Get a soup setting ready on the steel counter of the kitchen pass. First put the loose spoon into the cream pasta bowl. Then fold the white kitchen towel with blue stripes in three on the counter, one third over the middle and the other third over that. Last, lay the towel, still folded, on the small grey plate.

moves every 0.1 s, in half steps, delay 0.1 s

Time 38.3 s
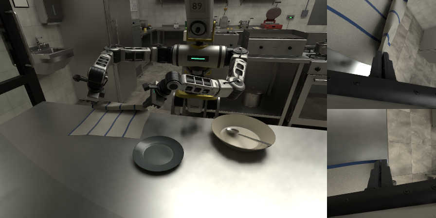C528 R410598452462580547503451587002e431549499 L475598443439570537498452588003e576575441

R494526467514500497514e542508438 L495524469515500499513
R496516479509498500500e527508461 L499516480511500499500
Re509500491 L498506492
hold
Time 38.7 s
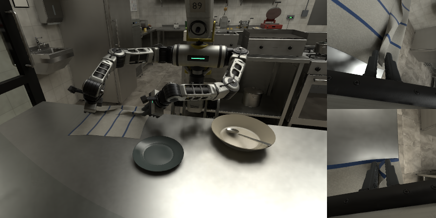C528 R409604446464575556502441581016e439550486 L474603437440566545498442581016e572576443

R498498496 L499500498
R496500479 L498498479
R496498462500500500505 L496496462497500499506
R496490453496500500500 L494490454496500500500
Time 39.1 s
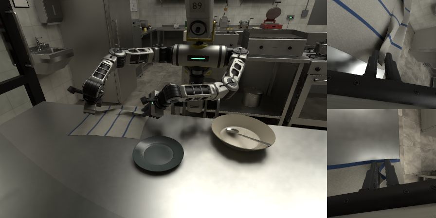C528 R409603444463575555502441581016e440550484 L474603435440566545497442581016e570575444

R495480451489500501516 L493482452491500500517
R495466451479498504500 L495468451480498501500
R497460447472496508505 L501460450471496504505
R502468443467494510500 L506472447466490504500
